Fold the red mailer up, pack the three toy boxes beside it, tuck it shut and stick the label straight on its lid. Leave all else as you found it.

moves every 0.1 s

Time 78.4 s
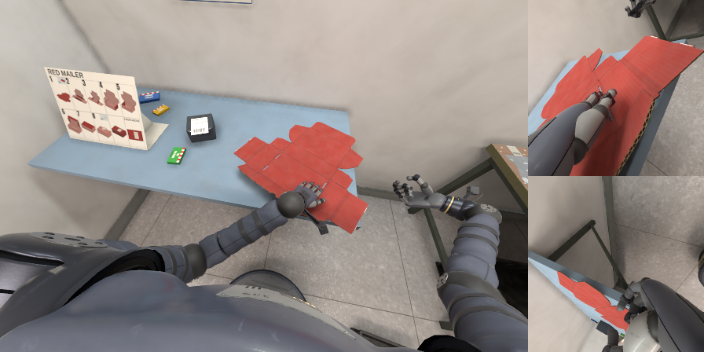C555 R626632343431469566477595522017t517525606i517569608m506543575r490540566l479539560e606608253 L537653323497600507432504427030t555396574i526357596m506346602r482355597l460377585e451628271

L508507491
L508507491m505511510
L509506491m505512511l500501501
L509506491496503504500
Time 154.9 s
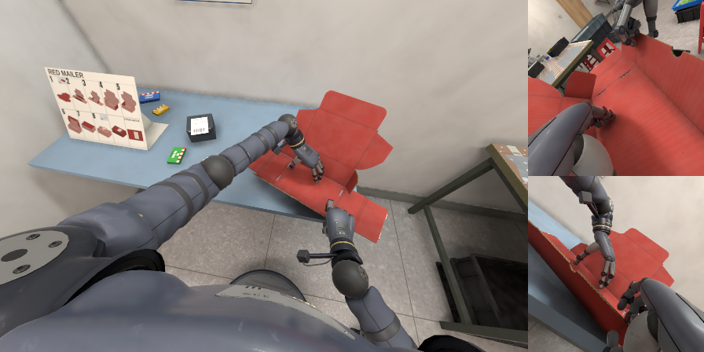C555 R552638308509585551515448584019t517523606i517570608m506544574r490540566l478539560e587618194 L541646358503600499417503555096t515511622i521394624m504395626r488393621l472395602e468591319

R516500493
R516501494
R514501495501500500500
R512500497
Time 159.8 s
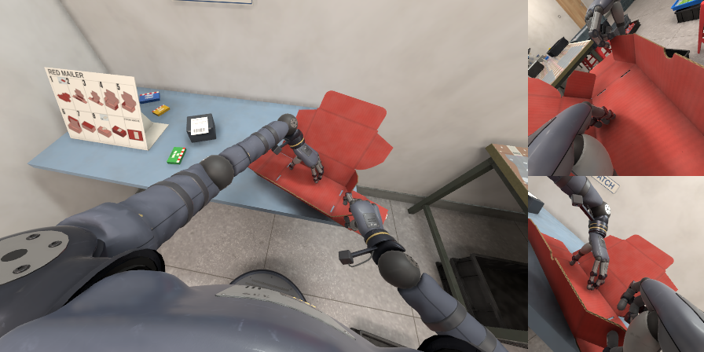C555 R567633312497586550494450586019t517523607i517570608m506544574r490540566l478539560e616600201 L541646358503600499417503555096t515511622i521394624m504394626r488393621l472395602e468591319

R499498510498490501500
R498498509498490500500
R497498507499490500500t500501499
R496498506499490500500
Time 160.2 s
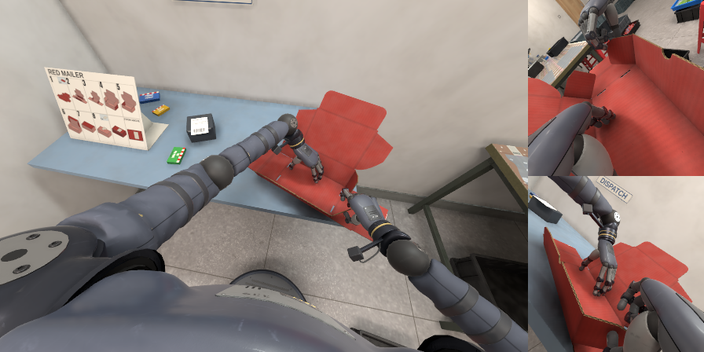C555 R565632315490587547481451585019t517523607i517570608m506544574r490540566l478539560e623594208 L541646358503600499417503555096t515511622i521394624m504394625r488393621l472395602e468591319

R495498506498490500500
R493498506498490500500t501501499 Lt502497500
R492498505498490500500
R491498504499490500500
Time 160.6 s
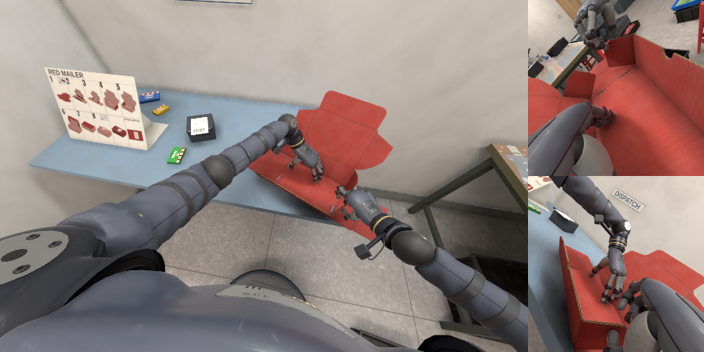C555 R562631317483589543469454583019t517523606i517570608m506544574r490540566l478539560e628588214 L541646358503600499417503555096t515511622i521394624m504394625r488393621l472395602e468591319

R491498504499490499500
R491499503498490499500 Lt503498501
R490500503498490500500
R490500503498490500500
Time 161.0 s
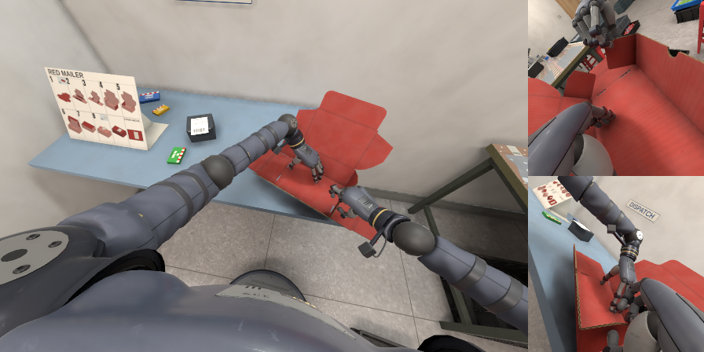C555 R558631317478589539456455578019t517523606i517570608m506544574r490540566l478539560e631583221 L541646358503600499417503555096t515511622i521394624m504394625r488393621l472395602e468591319

R490500503499490499500t501501500 Lt503497501
R490500503499490499500
R489501502498490500500 Lm500503500
R489502502498490500500t500500501
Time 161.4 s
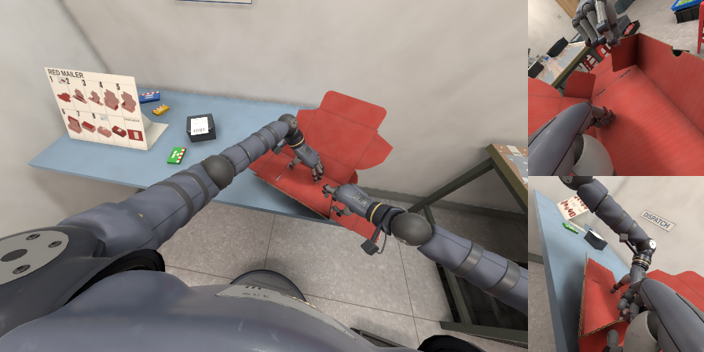C555 R553631318474590534445457571018t517524606i517570608m506544574r490540566l478539560e633578229 L541646358503600499417503556096t516511622i521394624m504394625r488393621l472395602e468591319

R488502502499491499500
R489503502499493499500 Lm500503501
R491504503499495499500
R493503503499497500500
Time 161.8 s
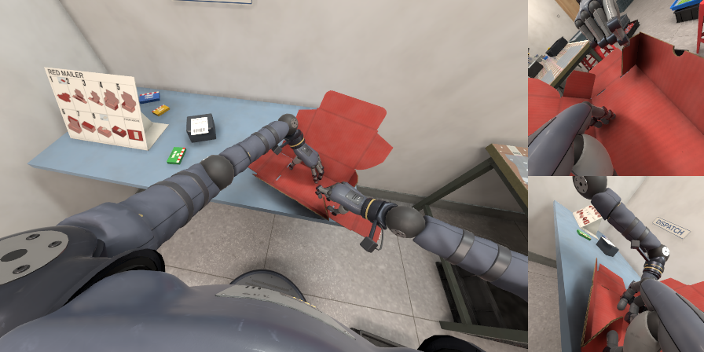C555 R549632318472591530437459565019t517523607i517570608m506544574r490540566l478539560e633575236 L541646358503600499417503556096t516511622i521394624m504394625r488393621l472395602e468591319

R494503502
hold
R499501501500500500500t501501499 Lm500503502
hold
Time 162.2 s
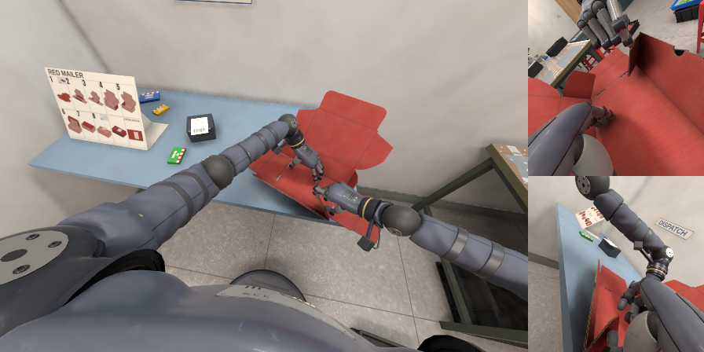C555 R547632318471591529436459565019t517523607i517570608m506544574r490540566l478539560e633576237 L541646358503600499417503556096t516511622i521394624m504394625r488393621l472395602e468591319

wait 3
Lm500502501
hold
hold
Rt500500501
hold
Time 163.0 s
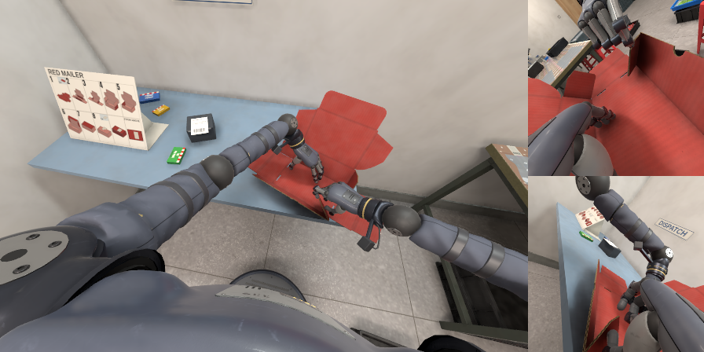C555 R547632318471591529436459565018t517524606i517570608m506544574r490540566l478539560e633576237 L541646358503600499417503556096t516511622i521394624m504394625r488393621l472395602e468591319

hold
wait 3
Rt500499500
hold
hold
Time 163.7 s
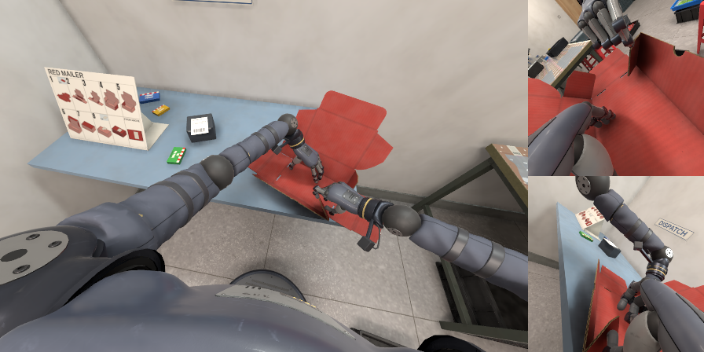C555 R547632318471591529436459565019t517523607i517570608m506544574r490540566l478539560e633576237 L541646358503600499417503556096t516511622i521394624m504394625r488393621l472395602e468591319

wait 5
Lm500502500
Rt500500499
hold
Lm500502501
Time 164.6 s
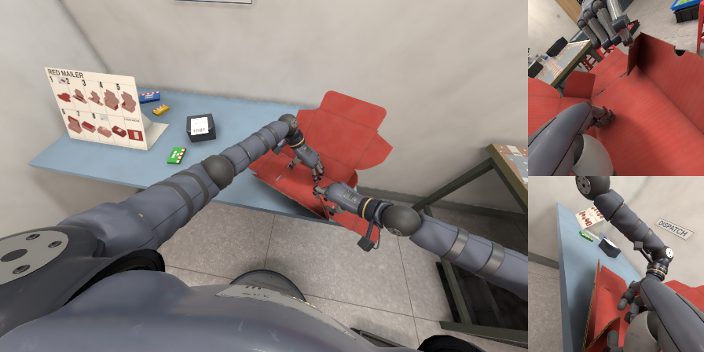C555 R547632318471591529436459565019t516523606i517570608m506544574r490540566l478539560e633576237 L541646358503600499417503556096t516511622i521394624m504394625r488393621l472395602e468591319

hold
Rt500500501
hold
hold
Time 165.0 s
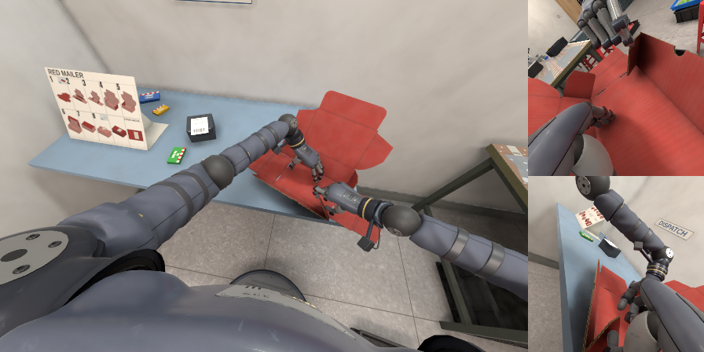C555 R547632318471591529436459565019t517523606i517570608m506544574r490540566l478539560e633576237 L541646358503600499417503556096t516511622i521394624m504394625r488393621l472395602e468591319

hold
Rt501500500
hold
hold
hold
hold
hold
Lm500502502
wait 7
Lm500502500
Rt500500501
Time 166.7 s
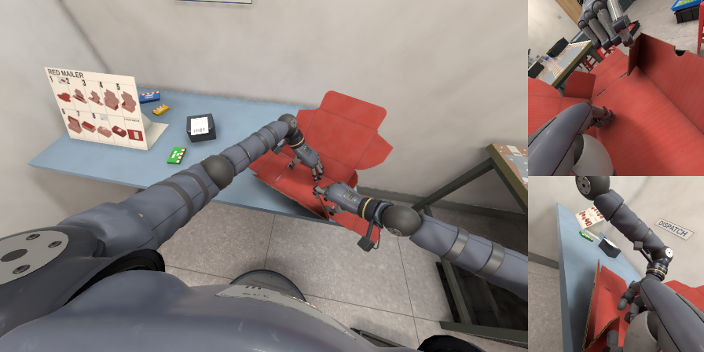C555 R547632318471591529436459565019t517523606i517570608m506544574r490540566l478539560e633576237 L541646358503600499417503556096t516511622i521394624m504394626r488393621l472395602e468591319

hold
hold
R505500502500502500500
R510498502500505500500
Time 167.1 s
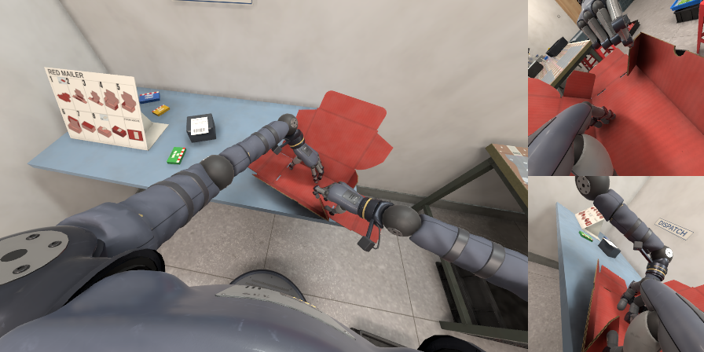C555 R548632318471591530436459565019t517523607i517570608m506544574r490540566l478539560e633576236 L541646358503600499417503556096t516511622i521394624m504393625r488393621l472395602e468591319

R513497501501507501500
R514496500501509501500t501500499
R515497498501511501500
R515498497501513501500t500500499
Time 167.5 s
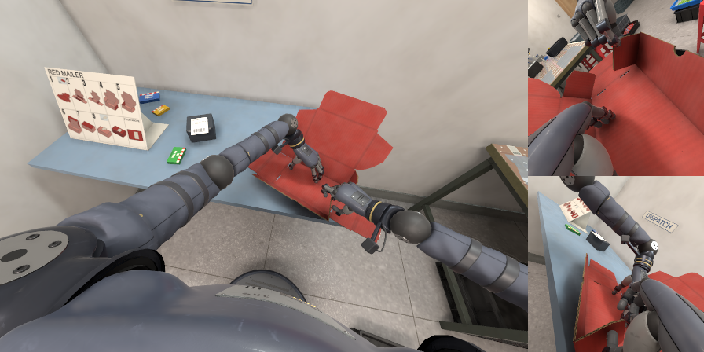C555 R554630318474590534446457572019t517523606i517570608m506544574r490540566l478539560e633578228 L541646358503600499417503556096t516511622i521394624m504394625r488393621l472395602e468591319

R514500495502514501500
R513500493502514501500
R509501492502514501500
R506501493502514501500e489516478
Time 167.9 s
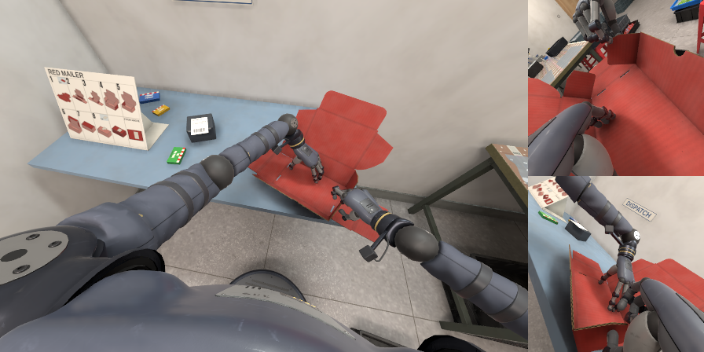C555 R560630315480589541463454581019t517523606i517570608m506544574r490540566l478539560e630584216 L541646358503600499417503556096t516511622i521394624m504394625r488393621l472395602e468591319

R502499494501514500500
R498496495500514500500
R496495495499514500500
R495493495498514499500
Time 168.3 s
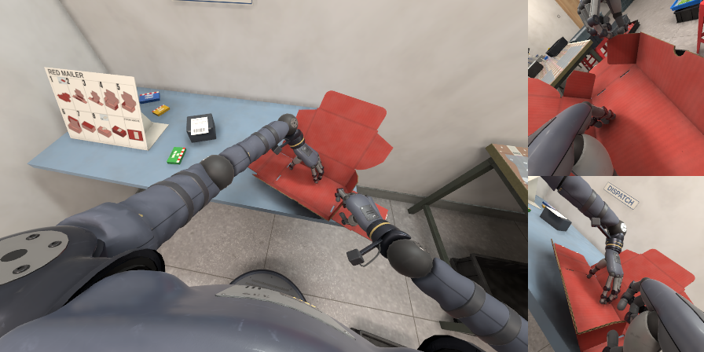C555 R560628312489589545480454586019t517523606i517570608m506544574r490540566l478539560e625592210 L541646358503600499417503556096t516511622i521394624m504393625r488393621l472395602e468591319

R495493495498514499500
R494494494499514500500 Lm500502501
R494496495499514500500
R493499497498515500500 Lm500502502
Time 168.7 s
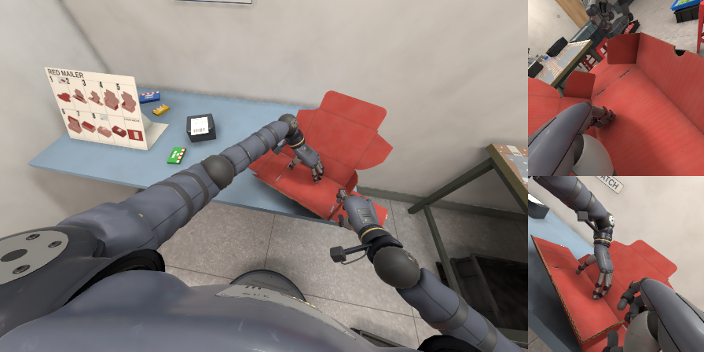C555 R558625309499589545499455589019t517523606i517570608m506544574r490540566l478539560e615603208 L541646358503600499417503556096t516511622i521394624m504394625r488393621l472395602e468591319

R491501500499514500500
R489501500499514500500
R487501500499514500500
R485501500499514500500
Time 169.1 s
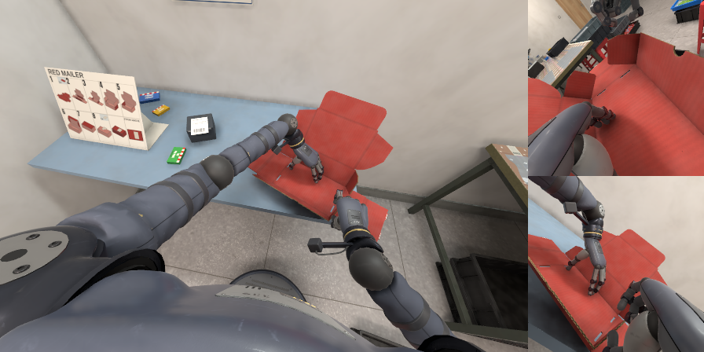C555 R554625308507590543518456588019t517523606i517570608m506544574r490540566l478539560e599617210 L541646358503600499417503556096t516511622i521394624m504394626r488393621l472395602e468591319

R483501501498514500500e454526512
R481501502498514500500
R479501504499514500500 Lm500502500
R477503505499514500500
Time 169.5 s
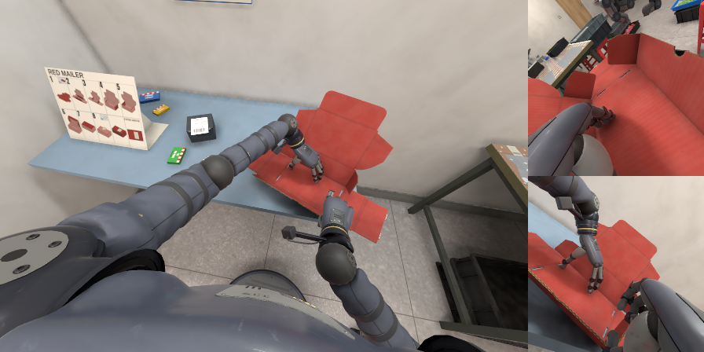C555 R546625308516591539536458583019t517523606i517570608m506544574r490540566l478539560e579627215 L541646358503600499417503556096t516511622i521394624m504394626r488393621l472395602e468591319

R477504506499513500500
R479505506499512500500
R483504506499510500500e470504513
R487503505499507500500
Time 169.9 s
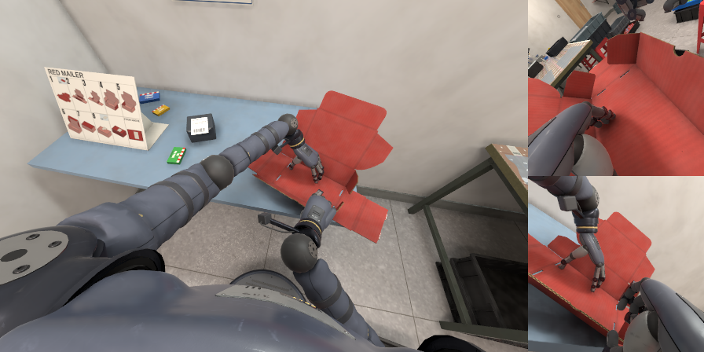C555 R537627310522591535550459576019t517523606i517570608m506544574r490540566l478539560e561631220 L541646358503600499417503556096t516511622i521394624m504393625r488393621l472395602e469591319

R493502503
R498501502500501500500
R501501501
hold
hold
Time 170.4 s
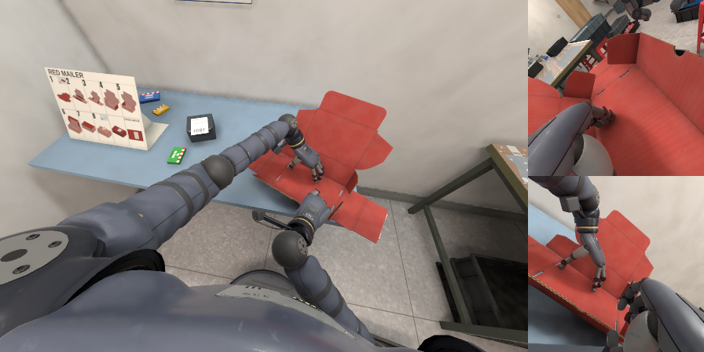C555 R535627310523591534553459574019t517523606i517570608m506544574r490540566l478539560e558631221 L541646358503600499417503556096t516511622i521394624m504393625r488393621l472395602e468591319

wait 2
Lm500503501
Rt500498504i499504506m500500504r500500501
Rt501489514i500515515m499503521r500498512l501498505
Rt500477517i501527516m498525542r499508537l501500525
Rt499470512i503529509m498548544r496544554l497524546
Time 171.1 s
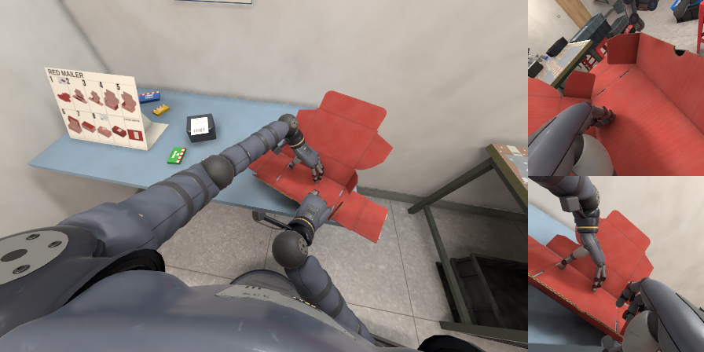C555 R535627310523591534553459574039t518513619i516586622m505547596r490538581l479537567e558631221 L541646358503600499417503556096t516511622i521394624m504393625r488393621l472395602e468591319

Rt498475504i505519502m499558529r498568541l492559539
Rm500535511l492563517
Rt499494499i502502500m500518501r501525501l496539499
Rm500508500r500509498l500514495
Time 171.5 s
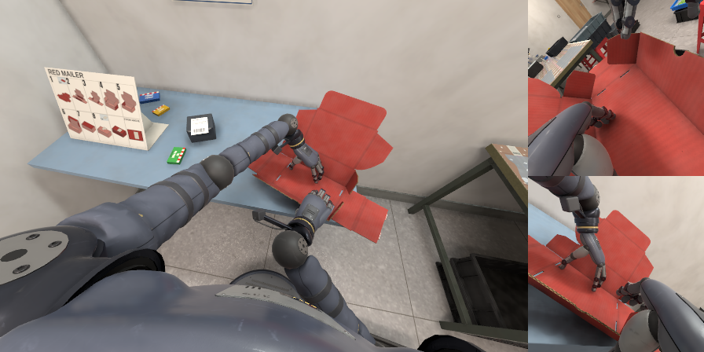C555 R535627310523591534553459574096t516488623i521606624m504600626r488603622l471598605e558631221 L541646358503600499417503556096t516511622i521394624m504393625r488393621l472395602e468591319

Rm500506499l501504498
Rt500509501i500496501m500496499r500498499l501499501
Rt500517501i500488501m500489499r500488500l500493503
Ri500488501m500488500r500487500l500490504 Lm500503502
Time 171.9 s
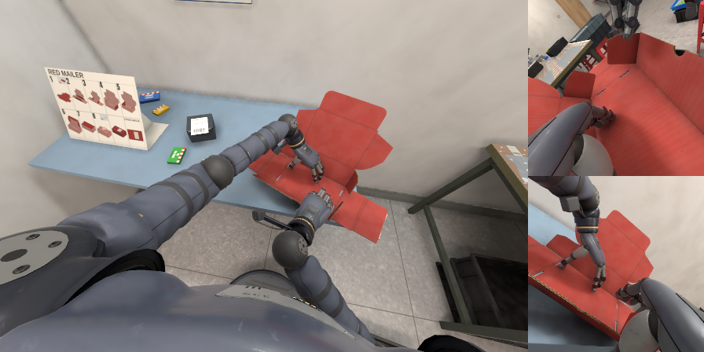C555 R535627310523591534553459574089t515496624i521600626m504600625r488601621l473598606e558631221 L541646358503600499417503556096t516511622i521394624m504393625r488393621l472395602e468591319

Rt500513500i500492499m500487500r500488500l500493503
Rt499514500i500492499m500487500r500488500l500491502
Rt499515500i500490499m500488500r500488500l500486501
Rt500507500i500488500m500488500r500488500 Lm500503501
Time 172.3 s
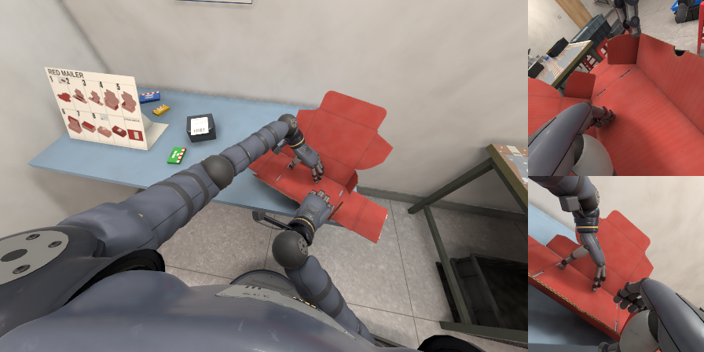C555 R535627310523591534553459574057t515514624i521587625m504584625r488585621l473584610e558631221 L541646358503600499417503556096t516511622i521394624m504394626r488393621l472395602e468591319

Rt500504500i500488500m500494500r500494500l500496500
Rt500502500i500494500m500495500r500495500l500498500
Rt500502500i500495500m500496500r500496500
Ri500499500m500499500
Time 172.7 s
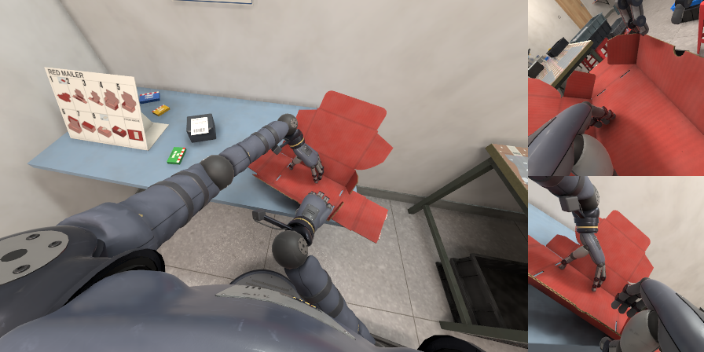C555 R535627310523591534553459574043t515518624i521576625m504576625r488577621l472578609e558631221 L541646358503600499417503556096t516511622i521394624m504394626r488393621l472395602e468591319

Rt501513498i500492499m500496499 Lm500503500
Rt500504500i500498500m500499500
Rt501513498i500493499m500496500
Rt500494501i500503501m500501501
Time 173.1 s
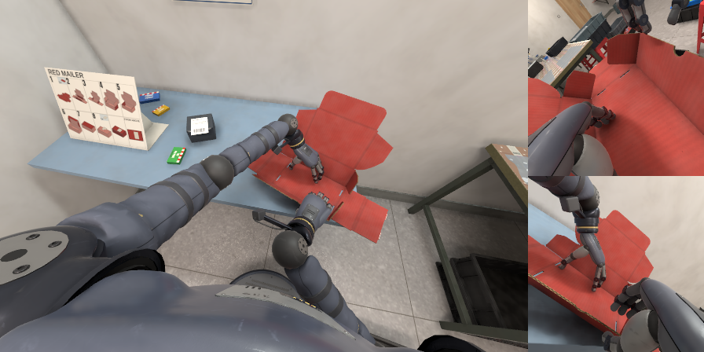C555 R535627310523591534553459574032t515526624i521571625m504573625r488575621l472577609e558631221 L541646358503600499417503556096t516511622i521394624m504394625r488393621l472395602e468591319

R500502502
R501504503
R502506504
R503507505
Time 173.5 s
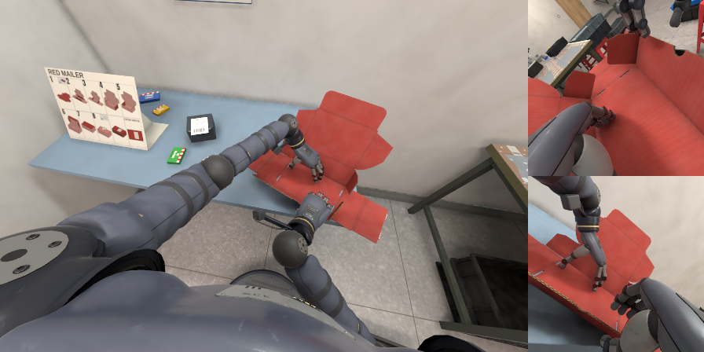C555 R536628311523591534553459574039t515520624i521574626m504574625r488575621l472577609e559631221 L541646358503600499417503556096t516511622i521394624m504394625r488393621l472395602e468591319

R503508505
R504508506
R504509506
R504509506 Lm500503502
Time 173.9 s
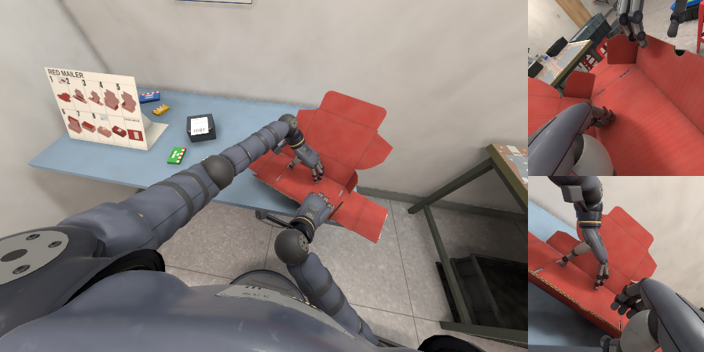C555 R537632313523591534553459574039t515520624i521574626m504575625r488575621l472577609e560631221 L541646358503600499417503556096t516511622i521394624m504394625r488393621l472395602e468591319

R503509506
R503509506
R503508506
R503507506
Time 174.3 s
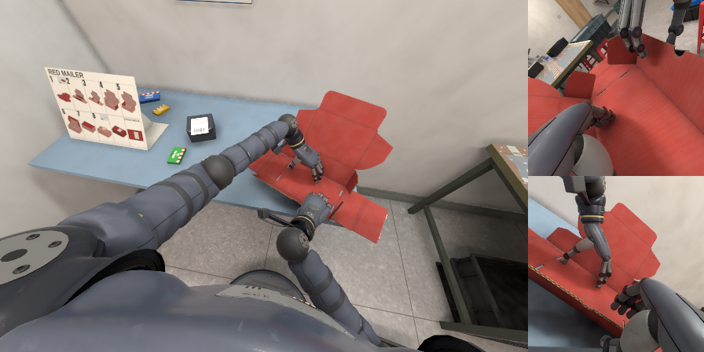C555 R538635315523591534553459574039t515520624i521574626m504575625r488575621l472577609e562631221 L541646358503600499417503556096t516511622i521394624m504394626r488393621l472395602e468591319

R503506504
R502505503
hold
hold
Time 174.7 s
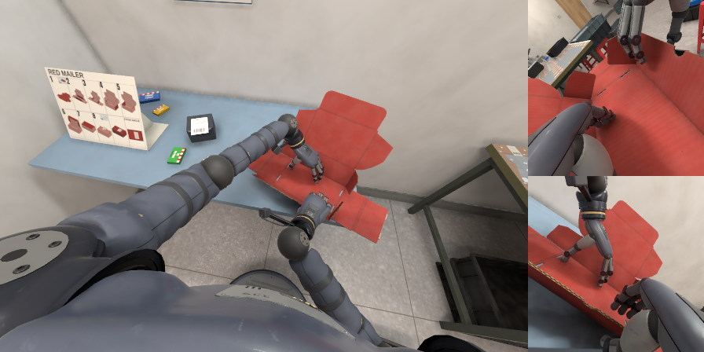C555 R539637316523591534553459574039t515520624i521574626m504575625r488575621l472577609e562631221 L541646358503600499417503556096t516511622i521394624m504394626r488393621l472395602e468591319

hold
hold
R501501501
Lm500503500
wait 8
Lm501503502
hold
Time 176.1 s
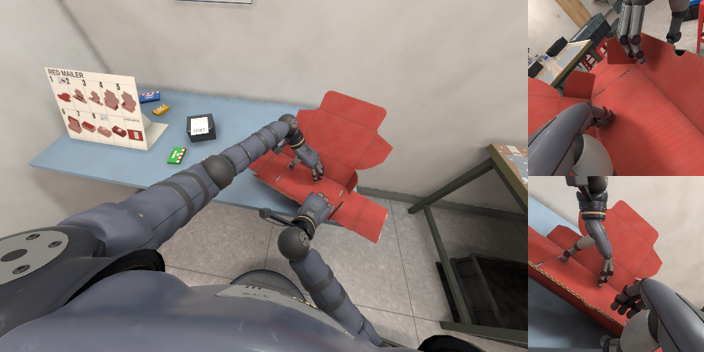C555 R539637316523591534553459574039t515520624i521574626m504575625r488575621l472577609e562631221 L541646358503600499417503556096t516511622i521394624m504394625r488393621l472395602e468591319

hold
hold
Lm500503501
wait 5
R500500502498500501500t500506500i500493500m500494500r500494500l500495500
R501499504497500502500r500493500l500493500
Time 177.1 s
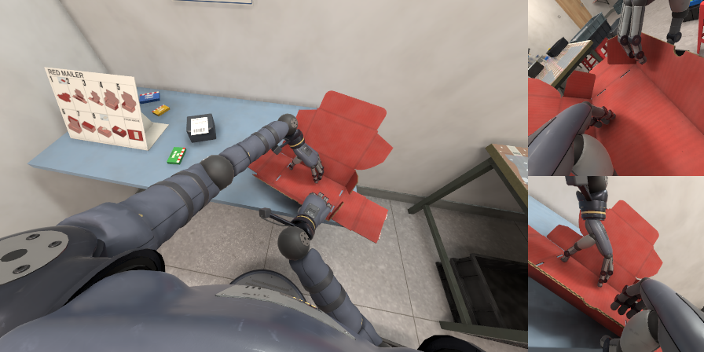C555 R539637316523592533553460575038t515521624i521573626m504574625r488574622l472576609e562631221 L541646358503600499417503556096t516511622i521394624m504394625r488393621l472395602e468591319

R503498505496500503500t500510498i500494499m500497499r500493500l500493500
R504498505495500504500t500502500i500496500m500497500r500498500l500498500
R505497506494500504500t500503500i500495500m500495500r500495500l500495500
R504497507494500504500t500500501m500496500r500495500l500495500
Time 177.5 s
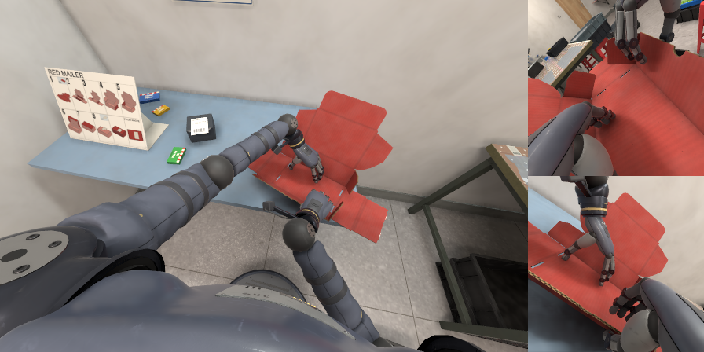C555 R540636317518595527555468577025t515527624i521565626m504568625r488567622l472570610e560631224 L541646358503600499417503556096t516511622i521394624m504394625r488393621l472395602e468591319

R504498507494500504500t500503501m500495500
R504499506493500505500t500504500
R504499507493500505500t501512497i500493498m500497499r500495500l500495500e498500514
R504499507494500505500t502523491i500487495m500495497
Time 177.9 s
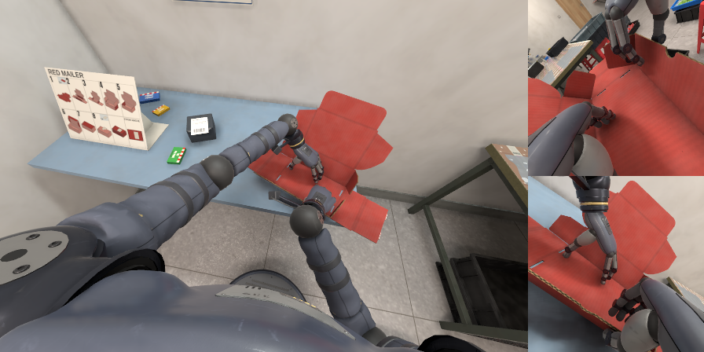C555 R541635319512598517556479580016t515531624i521561625m504563625r488562622l472564610e559631230 L541646358503600499417503556096t516511622i521394624m504394625r488393621l472395602e468591319

R505500507494500504500t500501500i500501500m500499500r500501500l500501500
R504500507493500504500t499494502m500501501 Lm500503500
R504500506494500504500t499493503i500505502m500503502r500498500l500498500
R504501506494500504500t500496501i500503501m500501501r500501500l500501500
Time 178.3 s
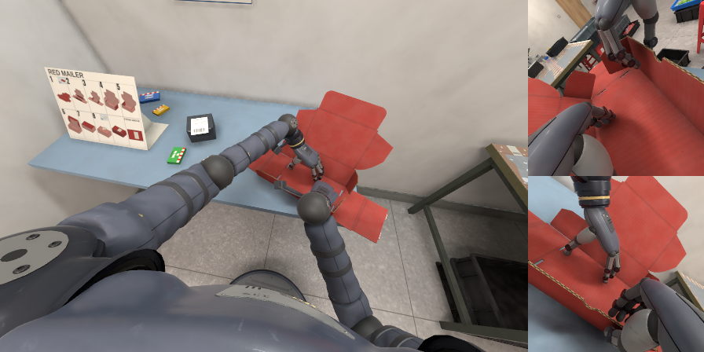C555 R543635321505599508557490581015t515532624i521561625m504562625r488562622l472564610e557630235 L541646358503600499417503556096t516511622i521394624m504394625r488393621l472395602e468591319

R504501505495500503500t500498500
R503500504497500502500t500499500
hold
Rt500502500
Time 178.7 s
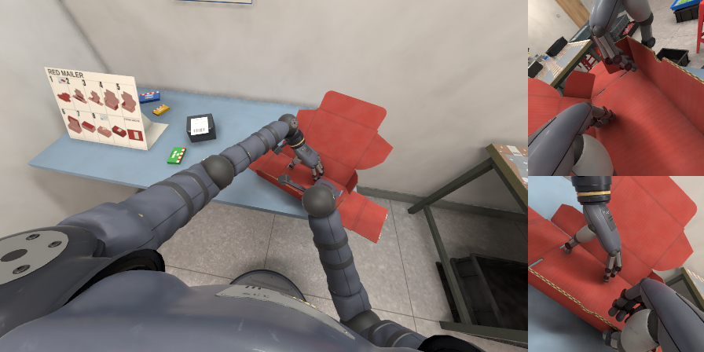C555 R544635322502600504558496582019t515529625i521562625m504563626r488563622l472565610e556630237 L541646358503600499417502556096t516511622i521394624m504393625r488393621l472395602e469591319

Rt500503500 Lm500503502
hold
Rt500504500
Rt500504499
Rt500503499i500495500m500494500r500495500l500494500
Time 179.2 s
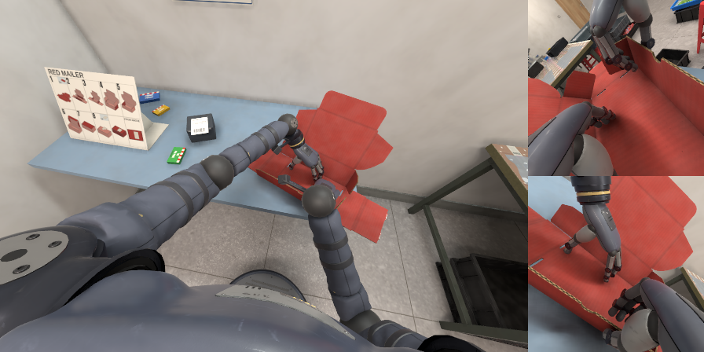C555 R544635322502600504558496582017t515530625i521562625m504562626r488562622l472565610e556630237 L541646358503600499417503556096t516511622i521394624m504394625r488393621l472395602e469591319

hold
Ri500495500m500494500r500495500l501494500
Ri500494500m500494500r500495500l501493500
Rt500501500i500495500m500494500r500495500l500494500
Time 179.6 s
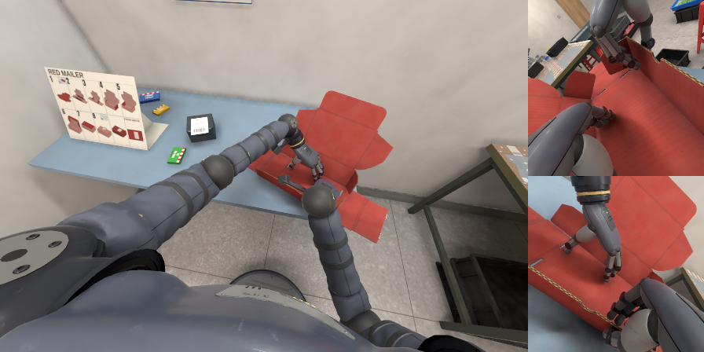C555 R544635322502600504558496582010t515530625i521556626m504554626r487556622l472556610e556630237 L541646358503600499417503556096t516511622i521394624m504394625r488393621l472395602e468591319

Ri500494500r500495500
Rt500507499i500498499m500499499r500494500l500496499
Rt501518494i499493496m500498497
Rt503530488i499488493m500495496
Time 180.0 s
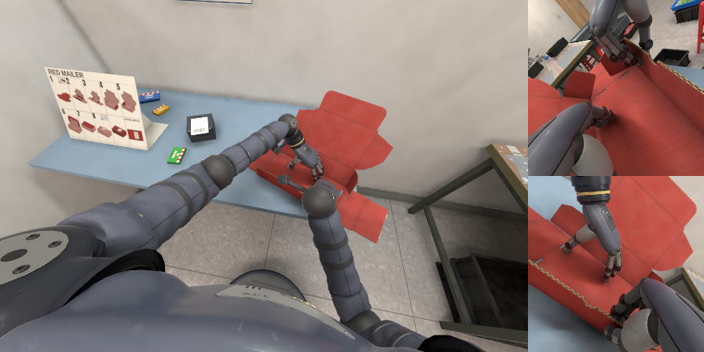C555 R544635322502600504558496582000t515536623i520550624m504551624r487550622l472551609e556630237 L541646358503600499417503556096t516511622i521394624m504394625r488393621l472395602e468591319

Rt504534483i499485492m500493496
Rt504531484r501493497
Rt504531484i499483492m501491496l500498500
Rr502492496
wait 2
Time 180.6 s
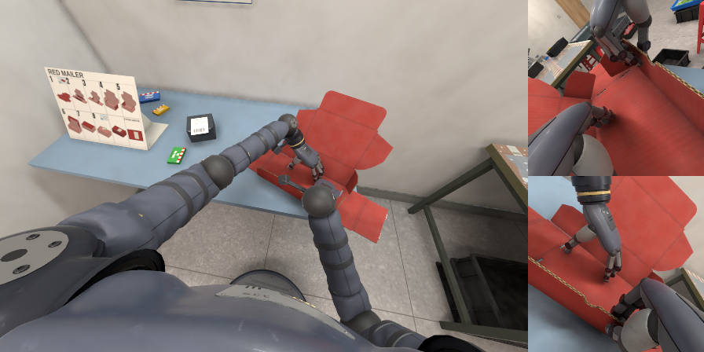C555 R544635322502600504557495582000t515537623i520549624m504550624r488549622l472549609e556630237 L541646358503600499417503556096t516511622i521394624m504394625r488393621l472395602e468591319

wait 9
Lm500503500
hold
hold
hold
Lm500503501
hold
hold
Lm500503502
hold
